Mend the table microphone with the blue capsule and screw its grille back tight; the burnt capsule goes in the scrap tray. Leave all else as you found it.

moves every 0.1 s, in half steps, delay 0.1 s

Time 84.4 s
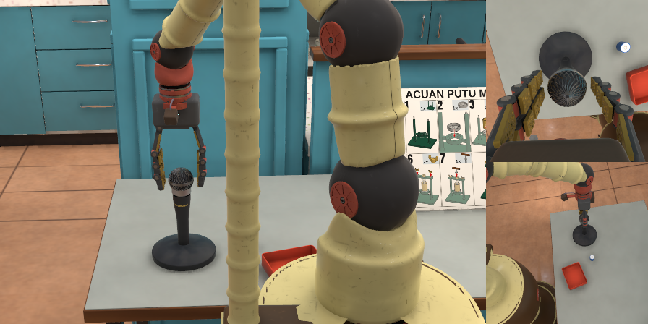C524 R472661596505600501600495498061e519527531

R501496497501500502460
R502496499501500502460
R502496499500500500490
R502496499500500500490
R502496499500500500490
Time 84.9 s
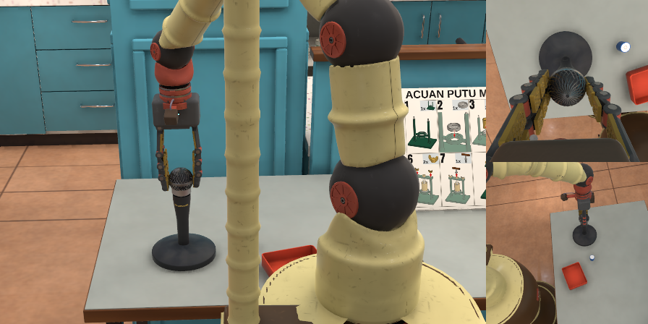C524 R472661596505600501600495498050e519527531

hold
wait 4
R502496499500490500500
R503496498500452500500
R503496496498412501500
R503496496498394501500
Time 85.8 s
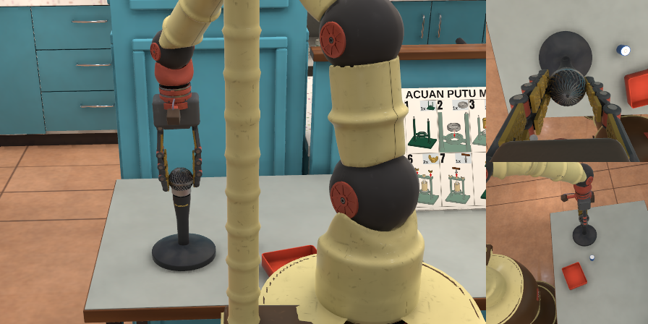C524 R472661596505600502598495520050e520527531

R503496498498392501500
R503496498498392501500
R503496498498390501500
R501496497498390501500
R501496497497392499500
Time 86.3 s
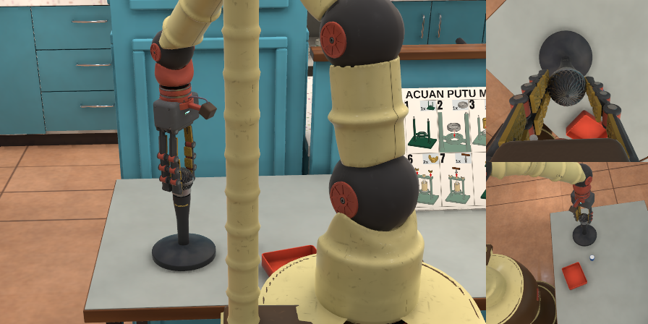C524 R472661596502600505538495593050e520527530

R501496497497392499500
R501496497497392499500
R501496497496392500500
R503496498496392500500
R503496498498390501500
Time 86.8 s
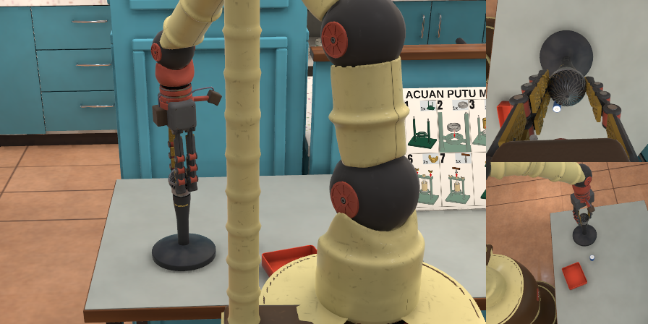C524 R472661595499600503453497588050e520527530

R503496496498390501500
R501496497500392500500
R503496496500402500500
R503496496500438500500
hold
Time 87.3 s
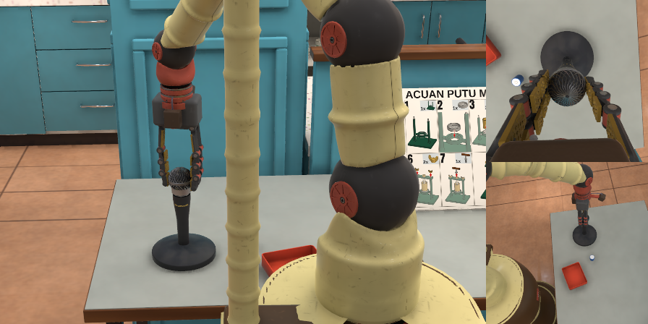C524 R472661595497600499400497506050e520526530

hold
R503496498500500500500
R503494496
R503492496
hold
hold
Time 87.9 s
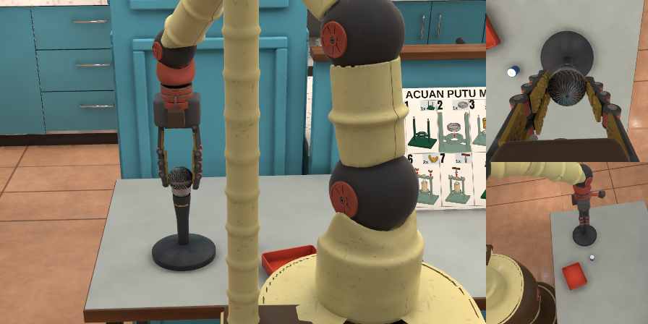C524 R473660595497600499400498502050e520526530

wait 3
R502496499
hold
R502494499
hold
hold
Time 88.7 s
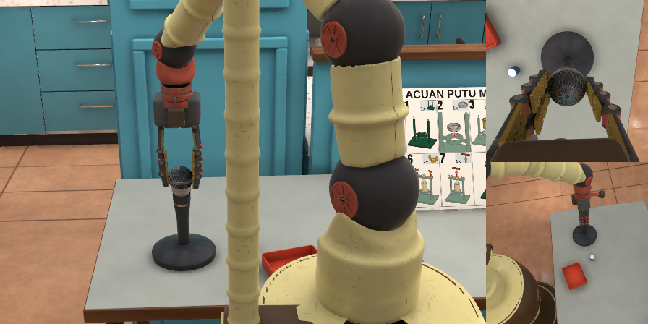C524 R473660595498600499400498502050e520526530

hold
hold
R503494496
hold
R502494499
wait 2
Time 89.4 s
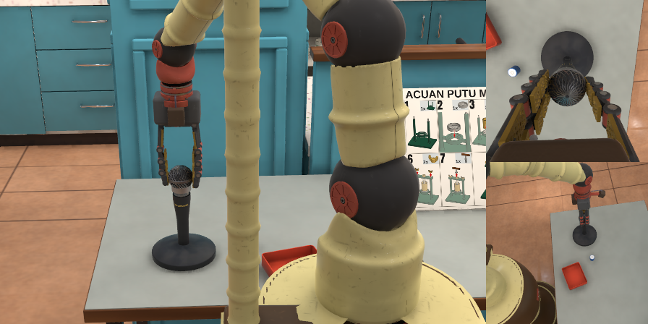C524 R472660595498600499400498502050e520526530

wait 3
R503496496
R503494496
R503492496
R503486498
R503482498
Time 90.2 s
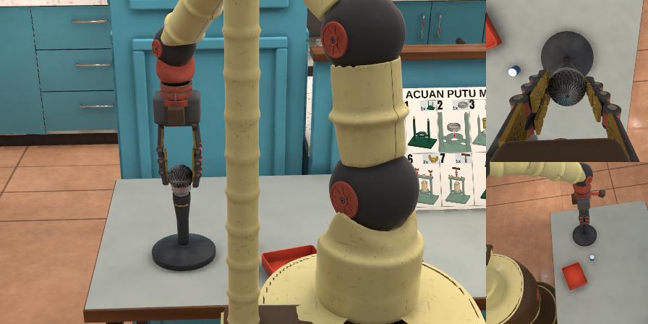C524 R473659595497600499400497502050e521526530

R502474499
R502468499
R502458499
R503452498
R504448503500508500500
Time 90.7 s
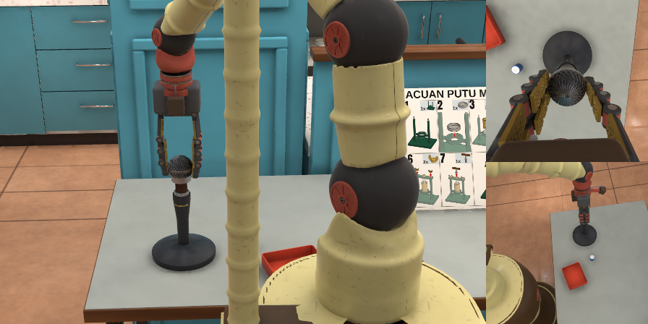C524 R473652595497600499400497502050e523522526

R508448510500520500500
R512460525500530500500
R521480541500536500500
R527502553500536500500
R530510559500536500500
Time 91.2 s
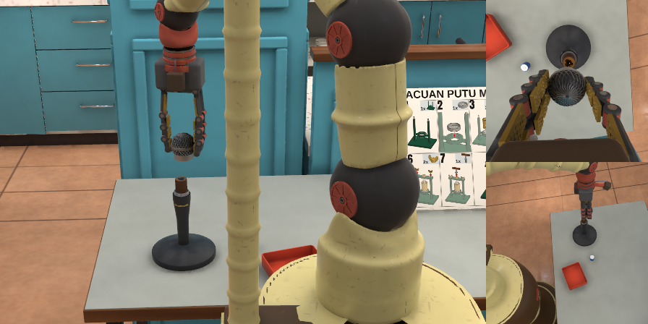C524 R475643600497600500402497521050e525521527

R531510556503536501500
R528510551503538501500
R529510548503538501500
R530508550502536499500
R531512551500536500500
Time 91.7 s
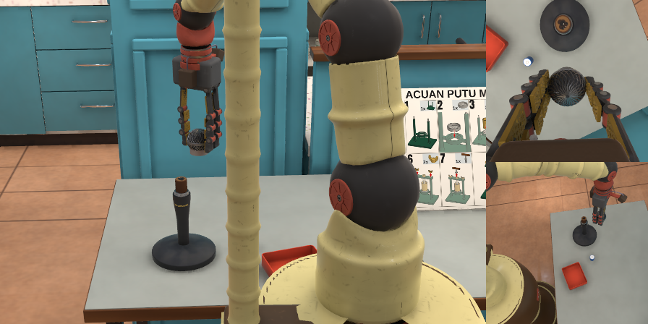C524 R483647616497600501416497555050e526527538

R530516554500536500500
R526528543502536499500
R520542528503536501500
R510554510503536501500
R507558501503536501500
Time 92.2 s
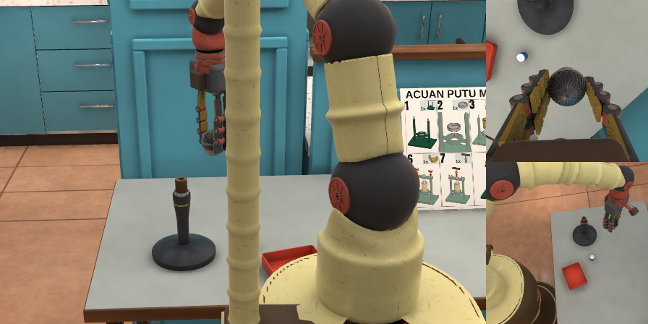C524 R488656628497600502439497579050e525533547

R503560498502536499500
R503560498500536500500
R502560499500538500500
R502560499501538502500
R502558499501536502500
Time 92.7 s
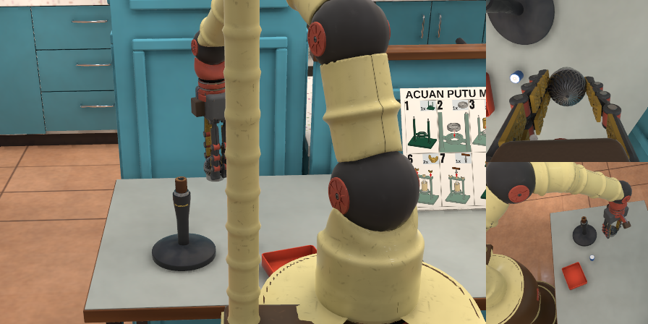C524 R488672628498600502468497595050e522541554

R502558499503534501500
R502554499503532501500
R501550497500530500500
R502542499500524500500
R503536498500516500500
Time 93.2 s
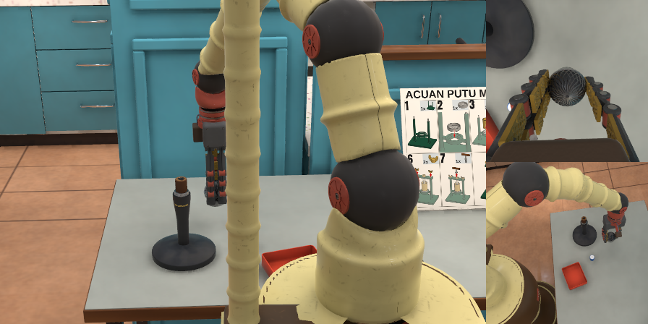C524 R488687629499600503497497600050e520549559

R503528498
R503520498501502502500
R502512499
R502506499
R501502497
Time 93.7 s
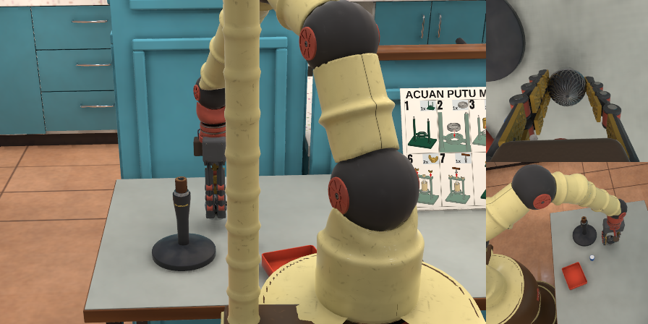C524 R488694629499600503502497600050e519552562

hold
hold
hold
R502498499
R502502499
R502506499
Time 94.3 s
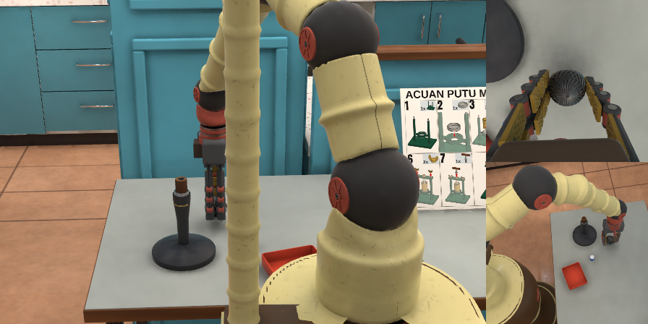C524 R488695629499600503502497600050e519552562

R502508499
R503508498
R503508496
R503506496
R501502497
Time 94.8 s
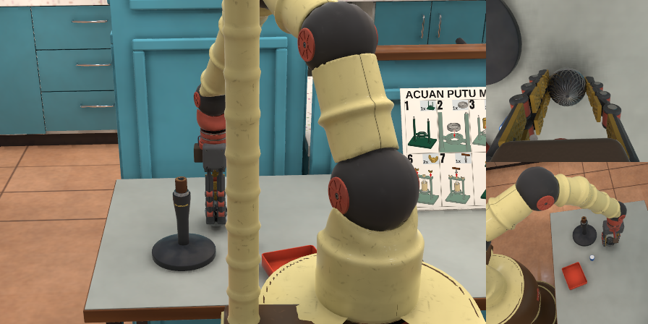C524 R488698629499600503502497600050e518554563

R501500497
hold
R503500496
hold
R502500499
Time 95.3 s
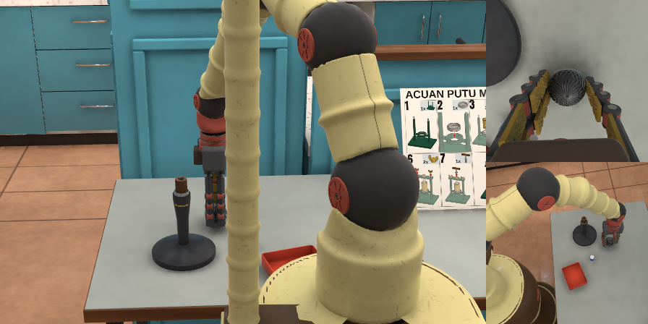C524 R488699628499600503502497600050e518555563

R502500499
hold
R501496497
hold
hold
R503496498
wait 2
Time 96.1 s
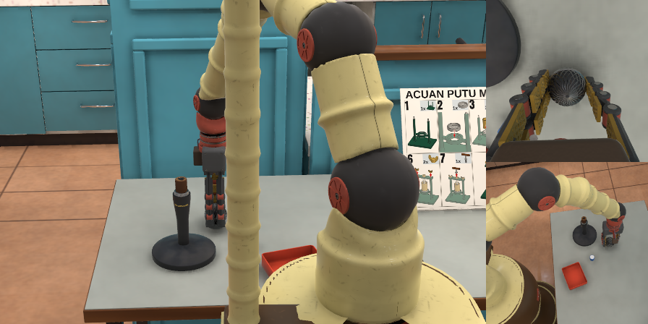C524 R488700628499600503502497600050e518555563

R502496499500500500518
hold
R501496497
hold
hold
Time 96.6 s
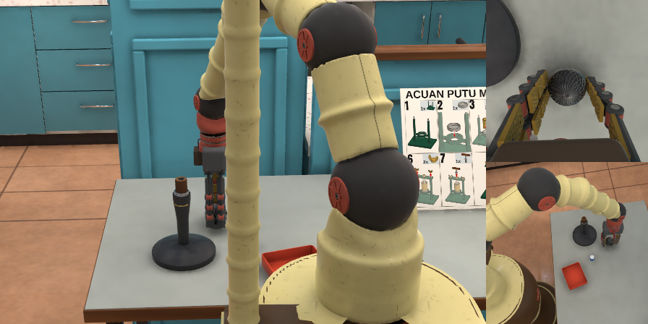C524 R488700628499600503502497600062e518555563

hold
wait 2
R502494499
R502490499
R502482499
R503476498
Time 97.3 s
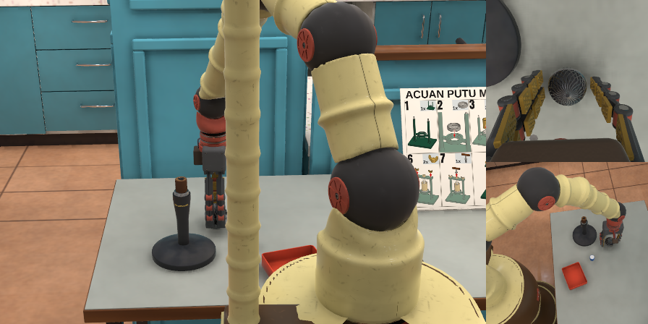C524 R488699628499600503502497600068e518554563

R502468499
R501460497
R500452500
R500444500
R502436499
